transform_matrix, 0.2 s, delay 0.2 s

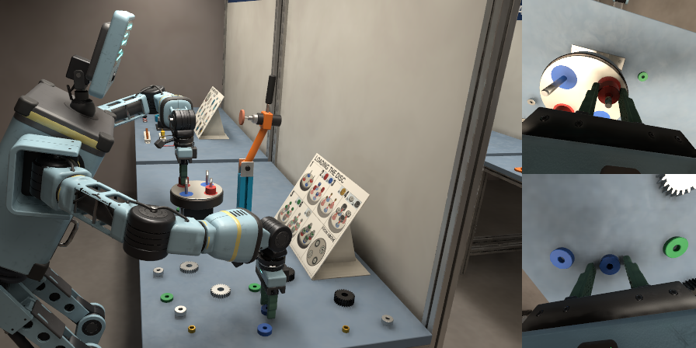R 576 -440 17, 0 0 -100, 0 100 0, 50. L 422 119 176, 0 -1 -100, 0 100 -1, 35. Base. Camera 247 -1392 719, 27 91 -32, 96 -27 6
right matrix: -1.000 0.002 0.000 0.576 0.002 1.000 0.000 -0.440 0.000 0.000 -1.000 0.017; gripper: 0.050
left matrix: -1.000 0.003 -0.001 0.422 0.003 1.000 -0.006 0.119 0.001 -0.006 -1.000 0.176; gripper: 0.035
base: 0.000 0.000 0.000

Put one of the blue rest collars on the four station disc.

right matrix: -1.000 0.001 0.000 0.576 0.001 1.000 -0.001 -0.440 0.000 -0.001 -1.000 0.013
left matrix: -1.000 0.003 -0.002 0.422 0.003 1.000 -0.005 0.119 0.002 -0.005 -1.000 0.170; gripper: 0.000
